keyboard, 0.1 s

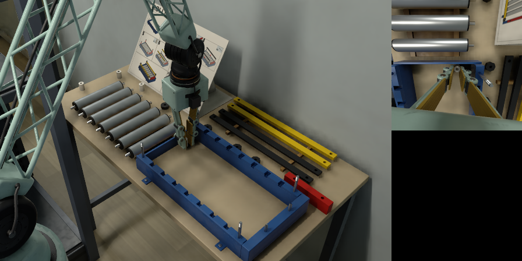R -28 956 1067, 0 100 0, 82 0 57, 18. Camera 990, 0 65 76, 100 0 0

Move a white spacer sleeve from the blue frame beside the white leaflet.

> x8
